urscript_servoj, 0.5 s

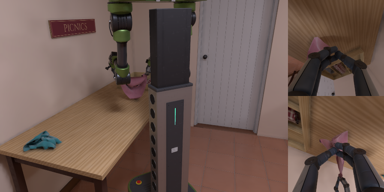R joints -6 -4 117 -5 -58 -152, 554 -150 243, 29 25 -92, -94 28 -22, 0, tips 0 -6 143, 12 6 145, -12 6 145. L joints -10 9 104 -11 -57 -148, 633 118 246, 30 -22 -93, 93 28 23, 0, tips 0 6 144, 12 -4 147, -12 0 145. Torso joints 788. Base. Camera -1204 649 726, 86 -38 -34, -41 -91 -3
servoj([-0.1002, -0.0660, 2.0442, -0.0792, -1.0114, -2.6554]) # right
rq_move(255) # right
set_thumb([0.000, -0.006, 0.143]) # right
set_index([0.012, 0.006, 0.145]) # right
set_middle([-0.012, 0.006, 0.145]) # right
servoj([-0.1743, 0.1489, 1.8073, -0.1859, -0.9970, -2.5805]) # left
rq_move(255) # left
set_thumb([0.000, 0.006, 0.144]) # left
set_index([0.012, -0.004, 0.147]) # left
set_middle([-0.012, 0.000, 0.145]) # left
set_torso([0.788])
set_base([0.000, 0.000, 0.0000])

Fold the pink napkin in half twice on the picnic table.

servoj([-0.2107, -0.2481, 2.1124, -0.2069, -0.9197, -2.5151]) # right
set_thumb([0.000, 0.004, 0.138]) # right
set_index([0.012, -0.003, 0.142]) # right
set_middle([-0.012, -0.002, 0.142]) # right
servoj([-0.1554, -0.0313, 1.9305, -0.1891, -0.9436, -2.5781]) # left
set_thumb([0.000, -0.006, 0.138]) # left
set_index([0.012, 0.009, 0.141]) # left
set_middle([-0.012, 0.007, 0.141]) # left
set_base([0.000, 0.000, -0.0002])
